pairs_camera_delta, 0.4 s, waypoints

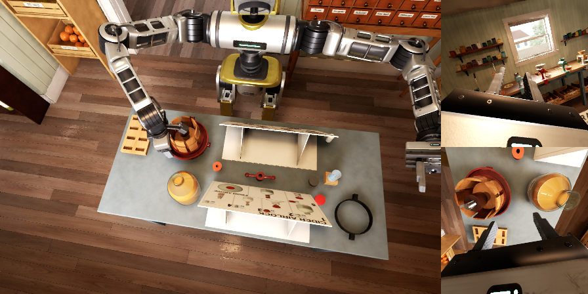R -190 -9 925, 7 38 92, 19 90 -38, 76. L 471 86 545, -43 69 -58, -81 -1 59, 40. Base. Camera 1922, -7 -38 -92

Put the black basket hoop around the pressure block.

R: position x=+0 y=+0 z=+0 | L: position x=-72 y=+15 z=+45 rotation rx=-16.4 ry=+43.2 rz=-2.9 | base forward=+0 left=+0 turn_left=+0.0
